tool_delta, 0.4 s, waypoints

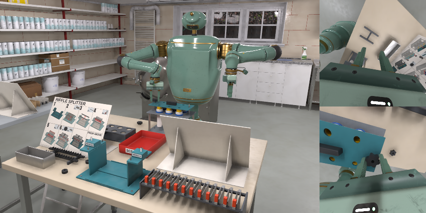R -28 453 1771, 1 100 -1, -100 1 -1, 36. L 414 364 1561, 0 100 0, -11 0 -99, 40. Base. Camera 663, 0 27 96, 100 -1 0

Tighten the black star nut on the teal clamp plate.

R500500499500500521497 L500499500 B500500500
